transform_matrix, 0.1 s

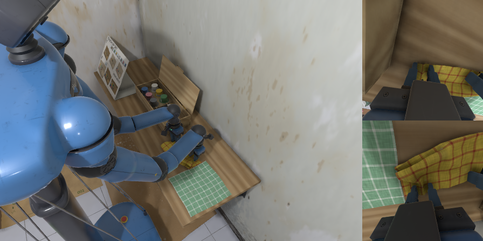R 531 13 818, 0 14 -99, -17 98 14, 28. L 502 161 816, 1 -5 -100, 21 -98 5, 28. Base. Camera 78 -659 1900, 35 62 -71, 87 -50 -1
right matrix: -0.986 -0.168 0.000 0.531 -0.166 0.976 0.138 0.013 -0.023 0.136 -0.990 0.818; gripper: 0.028
left matrix: 0.978 0.208 0.005 0.502 0.208 -0.977 -0.045 0.161 -0.004 0.046 -0.999 0.816; gripper: 0.028
base: 0.000 0.000 0.000

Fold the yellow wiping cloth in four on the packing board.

right matrix: -0.986 -0.168 0.000 0.533 -0.166 0.976 0.138 0.008 -0.023 0.136 -0.990 0.819
left matrix: 0.978 0.207 0.006 0.500 0.208 -0.977 -0.045 0.170 -0.004 0.045 -0.999 0.817
